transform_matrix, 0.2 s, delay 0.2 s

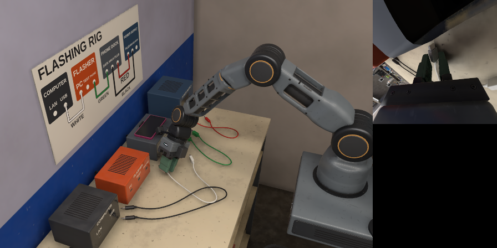R 607 56 23, 19 43 -88, -35 -81 -47, 18. Base. Camera 207 938 871, 29 -77 -57, -94 -35 0
matrix: 0.919 -0.348 0.187 0.607 -0.395 -0.810 0.434 0.056 0.000 -0.472 -0.882 0.023; gripper: 0.018
base: 0.000 0.000 0.000

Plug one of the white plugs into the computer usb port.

matrix: 0.919 -0.380 0.104 0.608 -0.394 -0.886 0.244 0.058 -0.001 -0.266 -0.964 0.023
